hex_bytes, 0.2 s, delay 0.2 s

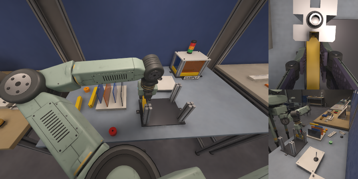R 57 405 329, -2 98 22, 100 0 6, 21. Base. Camera 500, 0 70 71, 100 0 0

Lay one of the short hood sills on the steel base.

7D28088D1800800800E70800800800
